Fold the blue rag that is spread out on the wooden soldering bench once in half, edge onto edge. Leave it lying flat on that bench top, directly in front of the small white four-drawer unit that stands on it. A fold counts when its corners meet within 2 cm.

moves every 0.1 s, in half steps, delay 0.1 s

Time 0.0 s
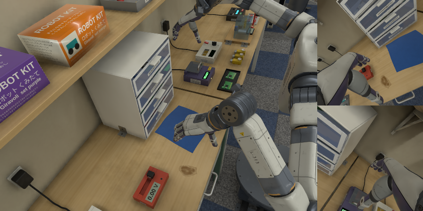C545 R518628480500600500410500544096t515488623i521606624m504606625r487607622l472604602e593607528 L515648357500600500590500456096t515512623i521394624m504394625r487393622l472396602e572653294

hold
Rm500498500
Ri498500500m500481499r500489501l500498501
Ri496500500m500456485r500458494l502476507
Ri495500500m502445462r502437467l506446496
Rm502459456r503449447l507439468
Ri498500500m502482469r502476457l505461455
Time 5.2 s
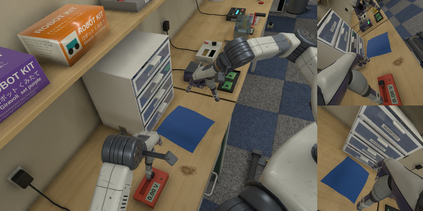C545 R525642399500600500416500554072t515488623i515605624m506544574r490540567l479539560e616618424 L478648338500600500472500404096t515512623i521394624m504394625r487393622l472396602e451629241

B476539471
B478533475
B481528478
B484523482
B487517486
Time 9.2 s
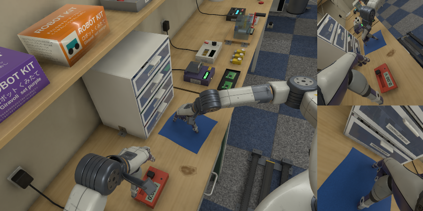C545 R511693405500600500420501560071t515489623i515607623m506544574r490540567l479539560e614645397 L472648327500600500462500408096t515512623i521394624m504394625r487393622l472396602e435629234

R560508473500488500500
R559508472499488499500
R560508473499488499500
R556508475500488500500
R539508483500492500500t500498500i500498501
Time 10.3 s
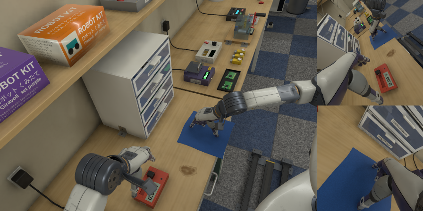C545 R527693398500600500413500550072t515488623i515606624m506544574r490540567l479539560e632644396 L472648327500600500462500408096t515512623i521394624m504394625r487393622l472396602e435629234

R538454505507500513500t500514504i500486504m500500499r500501498l500500499
R572458506515502524500t500525504i500477504m500500497r500500497l500500497
R588472500519502532500t500505500i500498500m500500501r500500499l500501500
R580486488519500534500t500503498i500501498m500500501r500500501l500500501
R571504476519500534500t500496500i500509499m500500501r500500501l500500501
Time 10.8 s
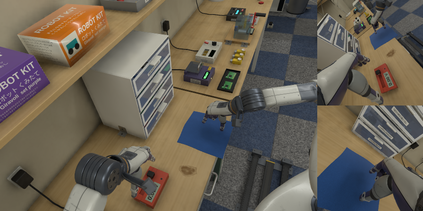C545 R541684399484598510415481550046t515504626i515587628m506544573r490540565l479539559e655644388 L472647327500600500462500408096t515512623i521394624m504394625r487393622l472396602e435629234

R562512472519500532500t500512501i500490500m500500497r500501498l500500498
R543514479515500524500t500504499i500499498m500500501r500500501l501500500
R524512488509500516500t500502498m500500501r500500501
R513512493505500511500t500499498
R505512490504498510500i500502498l500500501e518524478
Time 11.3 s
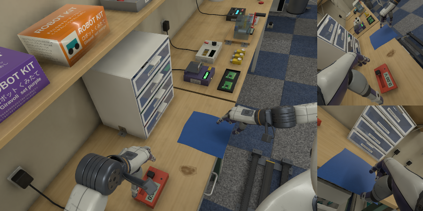C545 R551685395463590522422457546043t515507625i515588626m506544574r490540566l479539559e672648375 L472648327500600500462500408096t515512623i521394624m504394625r487393622l472396602e435629234

R502512487504496510500t500514499i500488500m500500499r500500499l500500499e515550469
R507512490504498510500t500501500i500495500m500500501r500501500l500500501e517570457
R516514496505502509500t500509499i500490500m500500499r500500499l500500499e520574445
R514520498505502509500t500499500i500498500m500500501r500500501l500500501e514582437
R510528499505502509500t500509499i500490499m500500499r500500499l500500499e509588431
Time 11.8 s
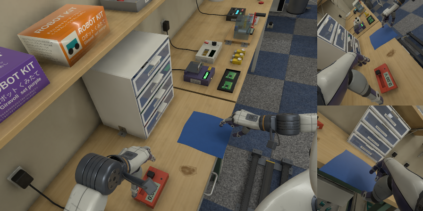C545 R553688393455586525426449543031t515515624i515580625m506544574r490540566l479539559e676664364 L472648327500600500462500408096t515512623i521394624m504394625r487393622l472396602e435629234

R507532499507502510500t500498500i500501500m500500501r500500501l500500501e502588426
R507532499507502510500i500502500e498578428
R506526497504500507500t500495501e497556442
R504516499503500503500
hold
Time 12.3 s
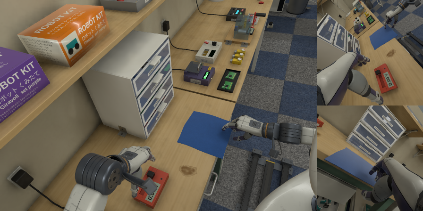C545 R555695392449581529430441541032t515514624i515580625m506544575r490540567l478539560e676680349 L472648327500600500462500408096t515512623i521394624m504394625r487393622l472396602e435629234

hold
hold
R490500504t500504499i500498500m500500499r500500499l501500499
R480502508t500506499i500496500m500500497r500500497l501500498
R477502511t500503500i500499500m500500499r500500499l500500499
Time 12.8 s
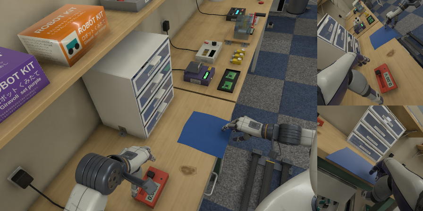C545 R554695393449581530430441541030t515516624i515579625m506544574r490540566l479539560e676680349 L472648327500600500462500408096t515512623i521394624m504394625r487393622l472396602e435629234

R481502509t500504500i500496500m500500499r500500499l500500499
R487500507t500499500i500499500m500500502r500500501l500500501
R489500505t500503500i500496500m500500499r500500499l500500499
R491498505t500503500i500496500m500500501r500500501l500500501
R493496504i500496500
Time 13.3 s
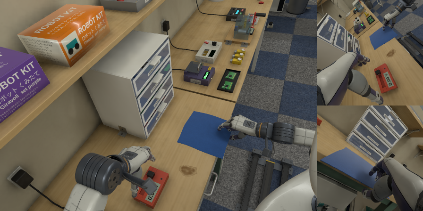C545 R549695395449581530430441541023t515520624i515574625m506544573r490540565l478539559e671684352 L472648327500600500462500408096t515512623i521394624m504394625r487393622l472396602e435629234

R496494501t500504500i500496500
R500494500i500496500m500500501
R501492499t500503500i500496500
R504492499t500509500i500491500
R506490497t500503500i500497500m500500499r500500499l501500499
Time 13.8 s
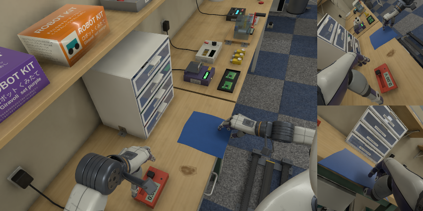C545 R549694395449581530430441541014t515526624i515567625m506543574r490540566l478539560e670684353 L472648327500600500462500408096t515512623i521394624m504394625r487393622l472396602e435629234

R506490497t500502500i500497500m500501500r500500501l501500500
R504490496t500503500i500495500r500500501
R503492497t500509500i500496500m500500501
R503492497t500504500i500495500
R504492499t500504500i501495500
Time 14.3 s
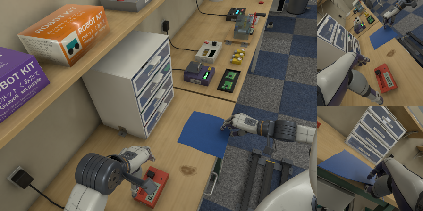C545 R550692394449581530430441541003t515534624i516561625m506544574r490540567l479539560e672682354 L472648327500600500462500408096t515512623i521394624m504394625r487393622l472396602e435629234

R504492499t500504500
R501492499t500504500i501495500
R500492500t500504500i500495500
R500492500t500504500i500495500
R500490500t499504500i500494499
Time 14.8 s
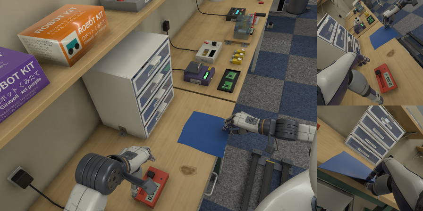C545 R551689394449581530430441541000t515538625i516555626m506544575r490540567l479539560e672681354 L472648327500600500462500408096t515512623i521394624m504394625r487393622l472396602e435629234

R499486501499500499500t500506499i501493498
R491472505496500493500t500507499i501493498
R481456509491500484500t500505499i501496499r500500499
R474448513485500478500t500507498i501492498m500500498r500500498l500500499
R468448516484500474500m500500497r500500497l500500498
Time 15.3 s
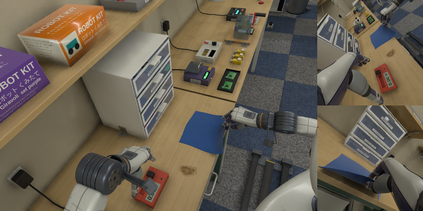C545 R548682396457587525425450544000t515539625i516554626m506544574r490540566l479539559e666677365 L472648327500600500462500408096t515512623i521394624m504394625r487393622l472396602e435629234

R466452519482500470500m500500497r500500497l500500497
R466458519482500470500m500500497r500500497
R463466519481500468500m500500497l500501498
R466472519482500470500r500501498
R477482511489500480500m500500498l500501499
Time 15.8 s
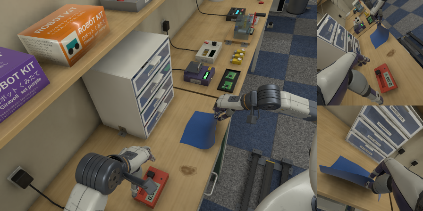C545 R540672400482598511416479550000t515539625i516554626m506544569r490540562l479540556e643670385 L472648327500600500462500408096t515512623i521394624m504394625r487393622l472396602e435629234

R493492504
hold
hold
hold
hold
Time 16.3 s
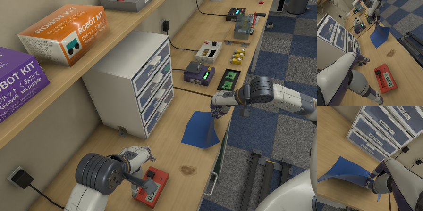C545 R539671400485598509415483550000t515539625i516554626m506544568r490541561l479540555e640668386 L472648327500600500462500408096t515512623i521394624m504394625r487393622l472396602e435629234

hold
hold
hold
hold
hold
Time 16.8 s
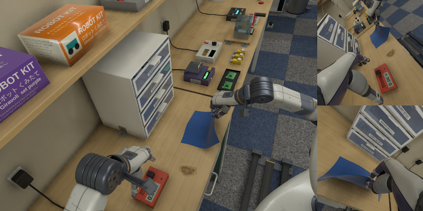C545 R539671400485598509415483550000t515539625i516554626m506544568r490541561l479540555e640668386 L472648327500600500462500408096t515512623i521394624m504394625r487393622l472396602e435629234

hold
R485502514492500488500
R470504529484500474500
R458504534481500468500
R457506533481500466500
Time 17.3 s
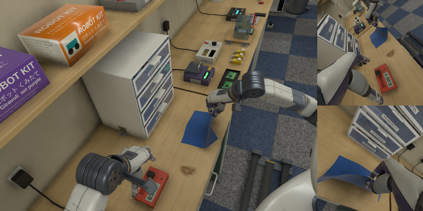C545 R535672404499600500414499551000t515539625i516554626m506544568r490541561l479540555e629664391 L472648327500600500462500408096t515512623i521394624m504394625r487393622l472396602e435629234

R460508527482500467500
R457514524481498468500
R456526523481500468500e422454513
R454536521482500467500e422446511
R457540521484500468500e425448505
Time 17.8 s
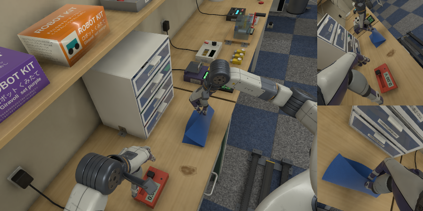C545 R525677410528595484418532548000t515539625i516554626m506544568r490541561l479540555e608653395 L472648327500600500462500408096t515512623i521394624m504394625r487393622l472396602e435629234

R460540519482500470500e417460496
R464538517482500470500e414468488
R469536513485500473500e420466485
R476534512488500478500e435468484
R481528509492500486500e448476486
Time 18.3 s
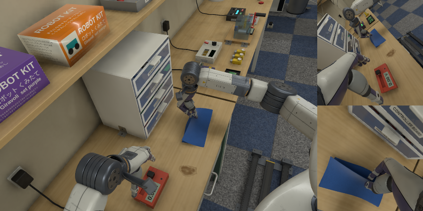C545 R517686413550581471430558541000t515539625i516554626m506544568r490541561l479540555e587644393 L472648327500600500462500408096t515512623i521394624m504394625r487393622l472396602e435629234

R490518507496500493500e468484492
Re490494498
hold
hold
hold
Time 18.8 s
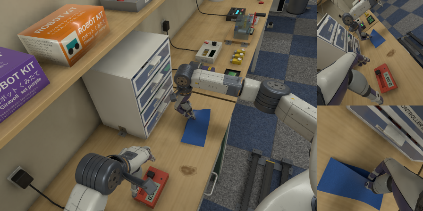C545 R516688414553579469432561540000t515539625i516554626m506544568r490541561l479540555e584642391 L472648327500600500462500408096t515512623i521394624m504394625r487393622l472396602e435629234

hold
Ri501493498
R500500500t500503499i500497499m500500503r500500502l500500501
Rt500497499i500504499m500500505r500499504l501498503
R500498500501500501500t500498499i500504499m500500506r500499505l500499504
R500498500503500503500t500492499i499510499r500500502
R499496501501500504500t500496500i499506500r500500501
R496494501504500507500t500493500i499508500
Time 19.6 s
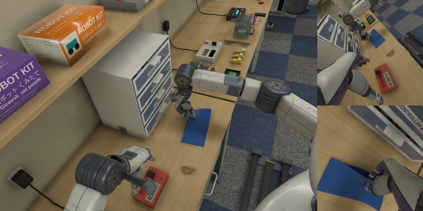C545 R516688414552580470431560540003t515534624i516560625m506544574r490540565l478539559e585642392 L472648327500600500462500408096t515512623i521394624m504394625r487393622l472396602e435629234

R491490503507500510500t500494500i499506500
R490480504509500516500t500494500i499506500
R491468505512500522500t500495500i500505500
R507450504515502527500t500496500i500504500
R525440501516500529500
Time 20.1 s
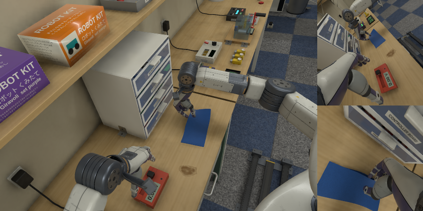C545 R514683415541588477424547544015t515526624i515568625m506544575r491540566l478539559e593641395 L472648327500600500462500408096t515512623i521394624m504394625r487393622l472396602e435629234

R540452501518500530500
R545474501518500530500
R548492504518500530500
R551496507518500530500
R556498510516500532500
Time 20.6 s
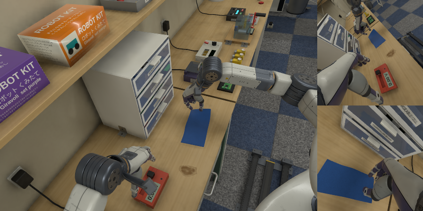C545 R523675417515598492415517550018t515524624i515570625m506544575r491540566l478539559e618645397 L472648327500600500462500408096t515512623i521394624m504394625r487393622l472396602e435629234

R555500511515500527500
R537500509509500519500
hold
R500500500
hold
